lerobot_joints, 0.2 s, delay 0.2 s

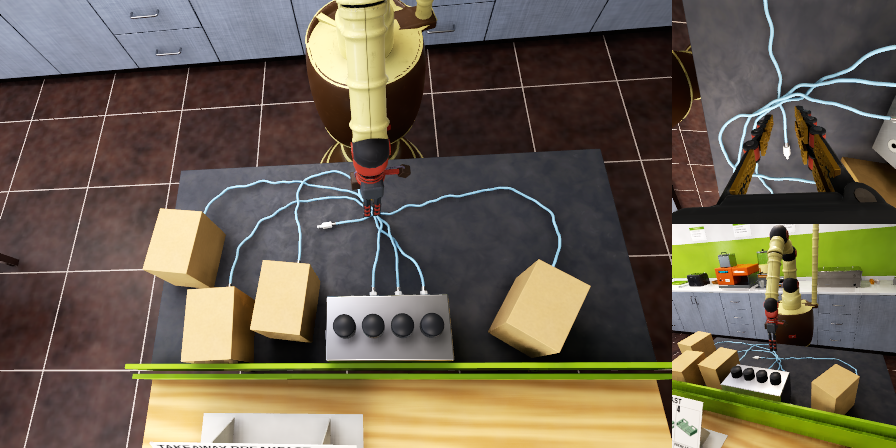R joints 12 5 45 100 -4 29 87, 483 -106 109, 0 -4 -100, 100 -10 0, 36. Torso joints 259. Base. Camera 940 -188 1148, -38 -2 -93, 22 97 -11
{"j1.pos": 12.0, "j2.pos": 4.7, "j3.pos": 45.2, "j4.pos": 100.0, "j5.pos": -4.2, "j6.pos": 29.4, "j7.pos": 87.3, "grip.pos": 27, "t1.pos": 258.7, "forward.pos": 0.0, "left.pos": 0.0, "turn_left.pos": 0.0}

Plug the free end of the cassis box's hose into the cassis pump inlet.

{"j1.pos": 23.2, "j2.pos": 8.1, "j3.pos": 44.4, "j4.pos": 96.9, "j5.pos": -5.2, "j6.pos": 29.3, "j7.pos": 76.2, "grip.pos": 27, "t1.pos": 258.7, "forward.pos": 0.1, "left.pos": -0.1, "turn_left.pos": 0.0}
